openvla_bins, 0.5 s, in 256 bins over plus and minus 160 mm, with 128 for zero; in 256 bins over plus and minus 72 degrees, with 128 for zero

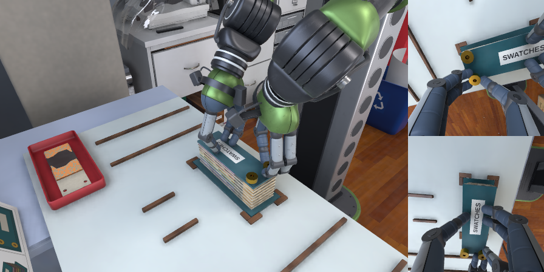R 37 11 569, 3 80 60, 69 -45 57, 20, tips 0 -19 145, 12 18 147, -12 18 146. L 118 49 514, 3 81 58, -25 -56 79, 12, tips 0 15 145, 12 -14 147, -12 -13 147. Base. Camera 446, -3 -80 -60

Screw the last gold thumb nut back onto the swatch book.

128 128 128 128 128 128 45 128 128 128 128 128 128 128 128 128 128 127 128 129 138 136 25 128 131 129 128 125 129 128 126 129 128 128 128
